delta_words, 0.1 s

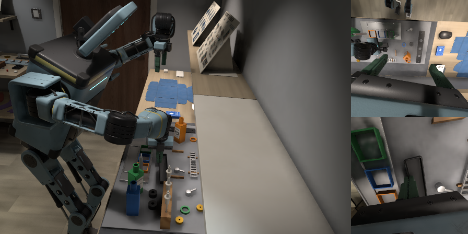R -10 791 1057, 0 100 0, 100 0 8, 2. L -37 414 1297, 0 100 0, 21 0 98, 110. Base. Camera 831, 4 47 88, 100 -8 0

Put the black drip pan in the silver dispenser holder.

R left 8 up 22 away 5 tipaway 0 close 2 L right 3 down 14 near 7 tipaway 0 B500500500
